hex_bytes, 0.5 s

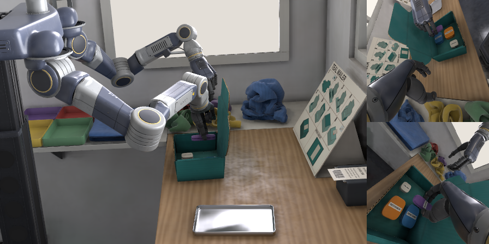R 25 694 1760, 20 98 0, -3 1 100, 23, tips 15 28 124, 24 66 125, 7 66 125, -10 43 56, -22 42 51. L 33 639 2008, 5 98 20, -43 -15 89, 51, tips 15 -13 124, 24 -80 125, 6 -80 125, -10 -40 67, -22 -39 59. Base. Camera 810, -2 34 94, 100 6 0

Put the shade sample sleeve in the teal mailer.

858AFDA947EC7FC7C4E988008008008008008008008008008008008008008008007FC808805800800800765800800800800800800800800800800800800800800800800800800
